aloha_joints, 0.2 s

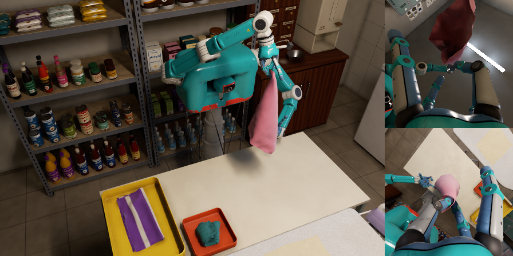R joints 136 12 -73 20 111 -106 137, 482 34 623, 25 18 -95, -2 -98 -19, 0, tips 0 1 123, 76 0 122, 0 10 127, -83 0 119. L joints 18 41 -55 98 35 59 -53, 407 136 241, 42 -59 69, 90 17 -40, 32, tips 0 23 123, 93 0 112, 0 -22 123, -93 0 112. Torso joints 524. Base. Camera 1444 -677 1307, -72 26 -64, 36 93 -2
[0.310, 0.710, -0.952, 1.705, 0.618, 1.024, -0.919, 0.25, 0.000, 0.023, 0.123, 0.093, 0.000, 0.112, 0.000, -0.022, 0.123, -0.093, 0.000, 0.112, 2.366, 0.213, -1.268, 0.341, 1.942, -1.857, 2.394, 0.00, 0.000, 0.001, 0.123, 0.076, 0.000, 0.122, 0.000, 0.010, 0.127, -0.083, 0.000, 0.119, 0.524, 0.000, 0.000, 0.000]

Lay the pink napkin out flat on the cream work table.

[0.335, 0.613, -0.980, 1.654, 0.650, 1.091, -0.875, 0.25, 0.000, 0.023, 0.123, 0.096, 0.000, 0.108, 0.000, -0.023, 0.123, -0.096, 0.000, 0.109, 2.363, 0.218, -1.268, 0.353, 1.942, -1.855, 2.401, 0.00, 0.000, 0.010, 0.118, 0.075, 0.000, 0.122, 0.000, -0.010, 0.115, -0.085, 0.000, 0.118, 0.525, 0.000, 0.000, 0.000]
